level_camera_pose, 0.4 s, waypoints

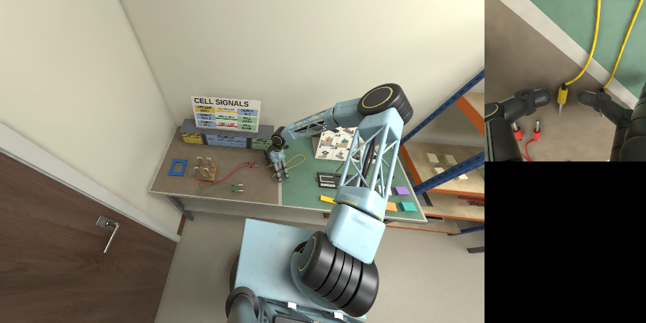R 197 997 618, -5 100 -6, 50 -2 -87, 36, tips 0 -32 157, 30 124 158, 0 28 161, -30 125 157. Camera 1008, 0 84 55, 100 0 0
R549749405495600494550498413036t500500500i500500500m500500500r500500500

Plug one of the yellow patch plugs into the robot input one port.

R549752405496600494550497413022t500507501i500501499m500492500
